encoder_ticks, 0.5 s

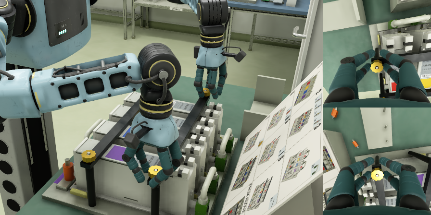R joints 69 59 -62 94 76 -103 -142, 499 -344 156, -1 -8 -100, -99 14 0, 10, tips 19 -14 129, 19 12 129, -19 21 131, -19 -20 131. L joints 88 22 -87 85 84 -89 144, 519 50 157, 8 -2 -100, -16 -99 0, 8, tips 19 13 130, 19 -12 130, -19 -21 132, -19 20 132. Torso joints 737. Base. Camera 710 -896 636, -29 82 -49, 94 35 3
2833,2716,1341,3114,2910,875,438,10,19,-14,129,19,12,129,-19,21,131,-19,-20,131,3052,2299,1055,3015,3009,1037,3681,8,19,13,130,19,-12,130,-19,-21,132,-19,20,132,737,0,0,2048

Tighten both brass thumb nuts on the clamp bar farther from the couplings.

2794,2700,1396,3109,2948,837,1275,0,19,-9,127,19,4,125,-19,1,124,-19,-2,124,3049,2297,1058,3012,3065,1049,2845,0,19,4,126,19,3,123,-19,1,123,-19,-2,123,737,0,0,2048
